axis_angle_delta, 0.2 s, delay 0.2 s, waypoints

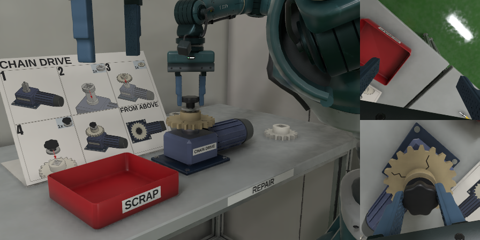R 373 -163 1007, 0 0 -100, 92 40 0, 42. L 348 229 1153, 0 0 -100, 0 100 0, 110. Base. Camera 75 676 1183, 35 -90 -25, -93 -36 -1

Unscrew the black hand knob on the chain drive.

right position: 0.0 0.0 0.4; rotation: 0.00 0.00 1.00 48.0; gripper: 3.2
left position: 0.0 0.0 0.0
base: -0.1 0.0 0.0
